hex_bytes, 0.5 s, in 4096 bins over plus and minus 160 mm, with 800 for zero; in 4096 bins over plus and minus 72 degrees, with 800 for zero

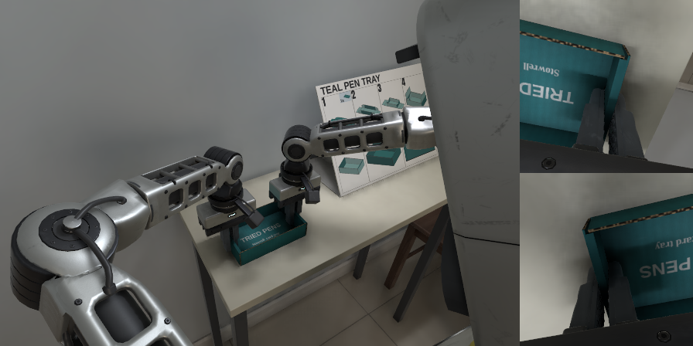R 74 513 536, 0 100 1, -86 0 -50, 6. L -71 510 452, 0 100 0, -86 0 -50, 7. Base. Camera 529, -1 58 82, 100 1 0

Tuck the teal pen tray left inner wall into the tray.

7F98037DC800800800EFF8097FD7F5800800800F08800800800
